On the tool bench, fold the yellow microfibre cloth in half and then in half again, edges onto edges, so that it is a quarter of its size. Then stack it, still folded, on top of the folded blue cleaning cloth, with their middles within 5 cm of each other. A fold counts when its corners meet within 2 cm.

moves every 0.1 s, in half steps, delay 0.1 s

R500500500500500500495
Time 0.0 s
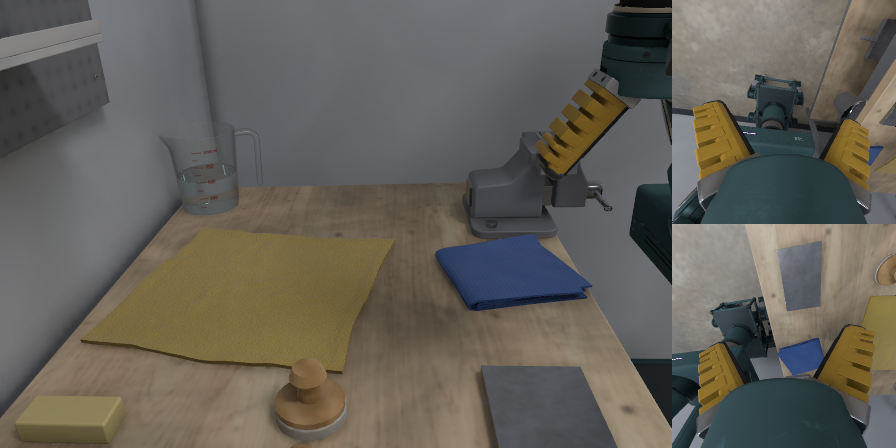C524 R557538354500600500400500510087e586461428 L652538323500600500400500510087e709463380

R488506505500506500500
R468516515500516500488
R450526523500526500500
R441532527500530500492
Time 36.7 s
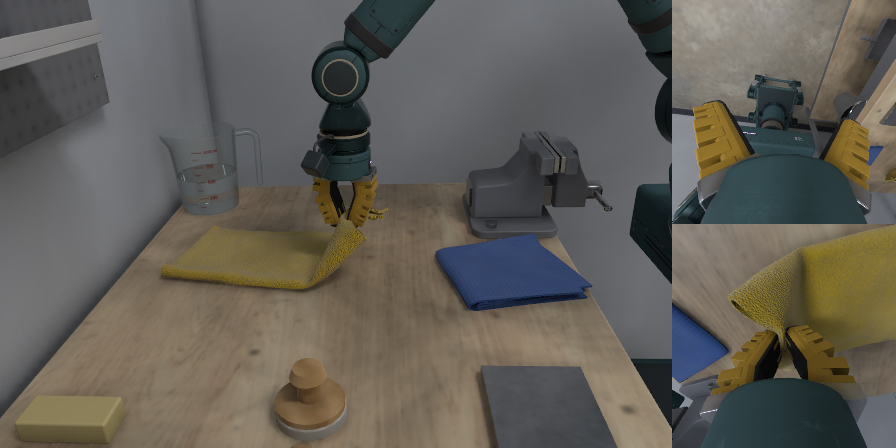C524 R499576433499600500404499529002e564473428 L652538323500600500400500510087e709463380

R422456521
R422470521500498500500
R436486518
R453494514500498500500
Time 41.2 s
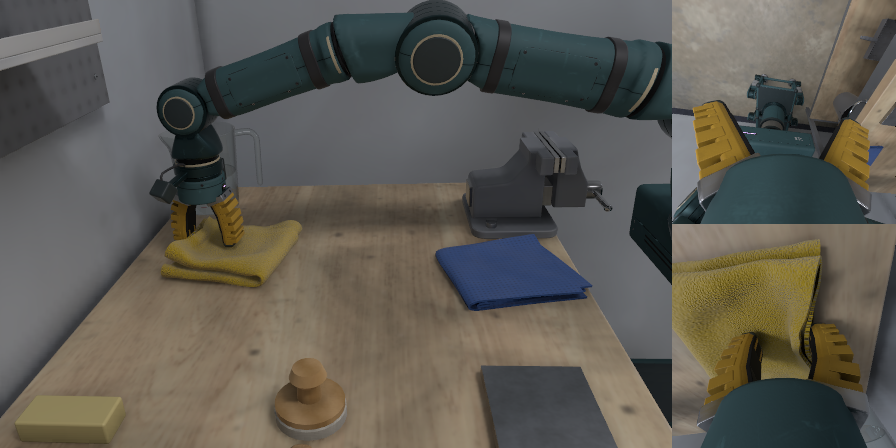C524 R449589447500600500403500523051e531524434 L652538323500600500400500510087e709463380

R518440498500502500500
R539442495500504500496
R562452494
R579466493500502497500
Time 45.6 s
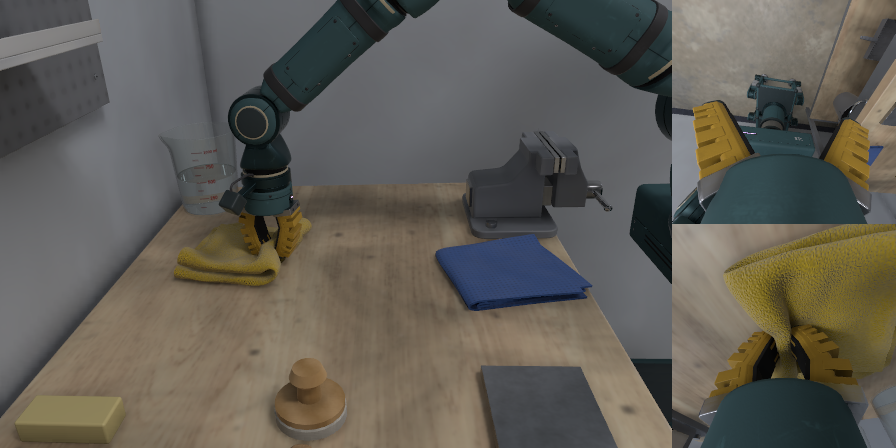C524 R474592440500600500404500529009e543496429 L652538323500600500400500510087e709463380

hold
R501500499
R500496500
R500494500
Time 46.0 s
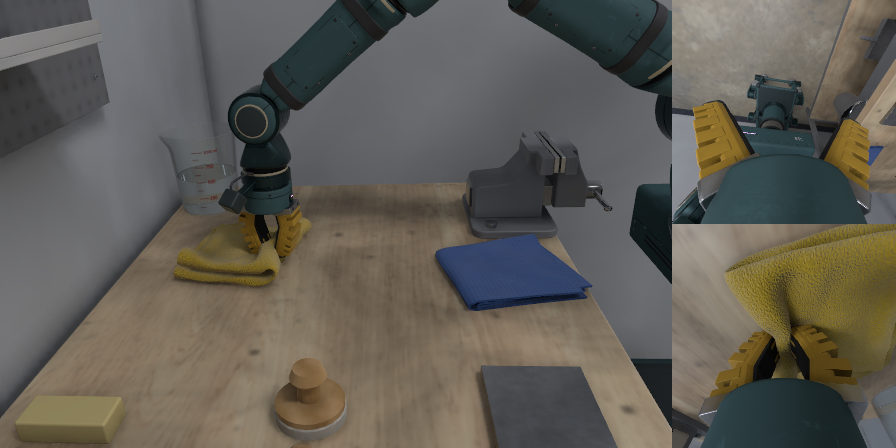C524 R474592440500600500404500529009e543496429 L652538323500600500400500510087e709463380

R500494500500500500490
hold
hold
hold
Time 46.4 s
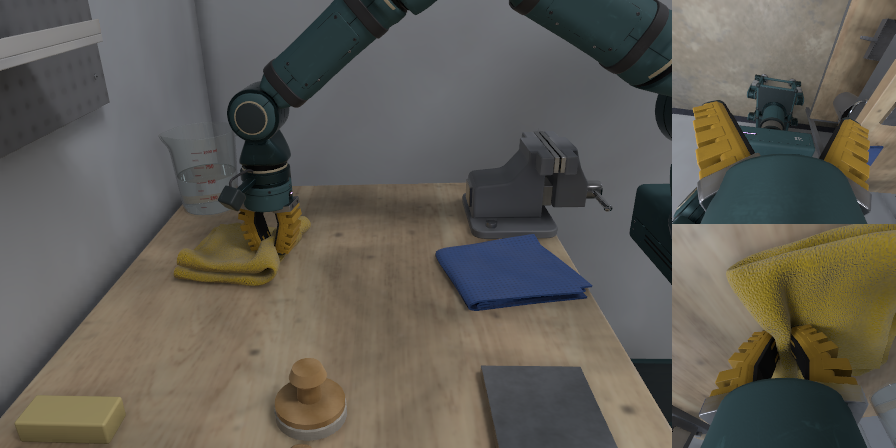C524 R474591440500600500404500529009e543495429 L652538323500600500400500510087e709463380

hold
hold
hold
R504482498
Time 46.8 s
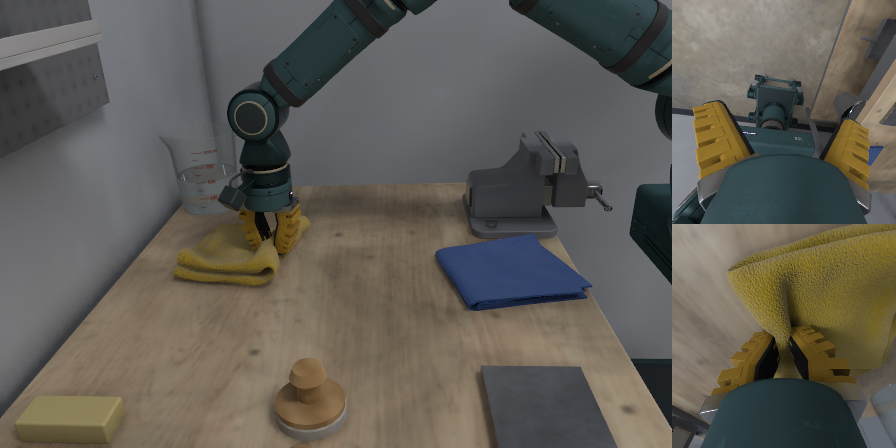C524 R474591440500600500404500529006e543495429 L652538323500600500400500510087e709463380

R510460495
R518442492500498500500
R525432487500494500500
R539426481500488500500
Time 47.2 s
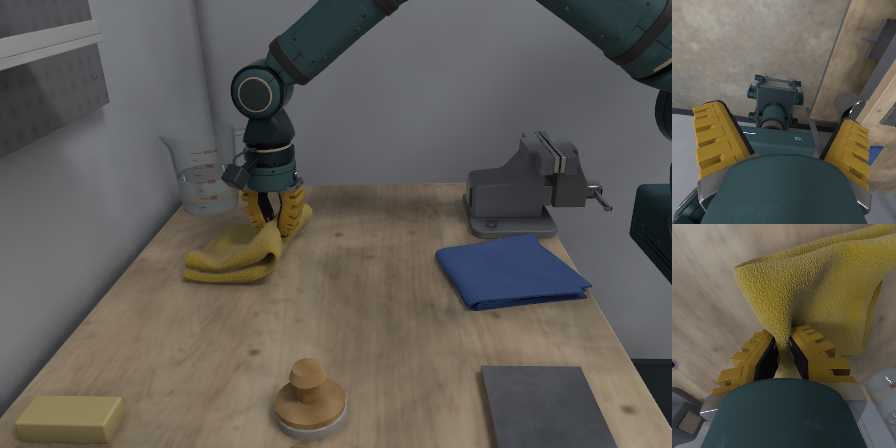C524 R477581439500600500404500528006e547490428 L652538323500600500400500510087e709463380

R550422475500484500500
R562428470501482499500
R569438465501480499500
R578452460499478499500
